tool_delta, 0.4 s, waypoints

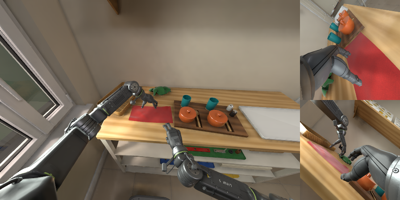R 85 480 277, -15 70 70, -14 -71 69, 52, tips 13 7 104, 20 72 105, 5 72 105, -9 34 55, -18 33 50. L -7 497 480, 0 99 14, -100 1 -3, 79, tips 12 6 104, 20 -86 105, 6 -85 105, -8 -34 55, -18 -33 50. Base. Head 4 42. Camera 1416, 0 67 74, 100 0 0

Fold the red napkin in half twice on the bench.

R512458517481503496504t500498500i500502500m500502500r500500499l501500500 L518484542504497520499t500500500i500500500m500500500r500500500l500500500 B500500500
